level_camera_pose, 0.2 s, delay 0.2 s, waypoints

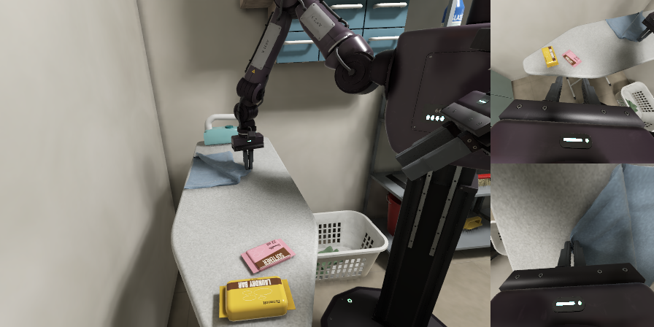R -4 376 861, 1 100 0, -97 1 -26, 5. L 237 153 336, -69 68 24, 33 0 94, 38. Camera 1269, -2 39 92, 100 4 0
R499594465501600500403501474005 L559538334431568524533500594038

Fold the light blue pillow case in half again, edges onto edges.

R498595465500600500403500474001 L559539334431568524533500594038
